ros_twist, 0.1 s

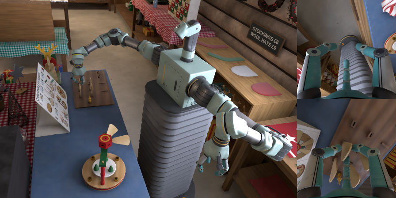R 443 -612 98, -5 -22 -97, -98 21 1, 29, tips 0 -23 146, 20 11 146, -19 11 146. L 223 493 310, 1 -1 -100, 99 -11 1, 55, tips 0 36 147, 31 -18 147, -30 -18 147. Base. Camera 798 874 1066, -44 -68 -59, -87 48 10

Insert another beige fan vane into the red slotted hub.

right_twist: {linear: {x: 0.000, y: 0.000, z: 0.000}, angular: {x: 0.00, y: 0.00, z: 0.00}}
right_gripper: {position: 0.029}
right_thumb: {thumb_x: 0.000, thumb_y: 0.000, thumb_z: 0.000}
right_index: {index_x: 0.000, index_y: 0.000, index_z: 0.000}
right_middle: {middle_x: 0.000, middle_y: 0.000, middle_z: 0.000}
left_twist: {linear: {x: 0.000, y: 0.000, z: 0.000}, angular: {x: 0.00, y: 0.00, z: 0.00}}
left_gripper: {position: 0.054}
left_thumb: {thumb_x: 0.000, thumb_y: 0.000, thumb_z: 0.000}
left_index: {index_x: 0.000, index_y: 0.000, index_z: 0.000}
left_middle: {middle_x: 0.000, middle_y: 0.000, middle_z: 0.000}
cmd_vel: {linear: {x: 0.000, y: 0.000}, angular: {z: 0.00}}
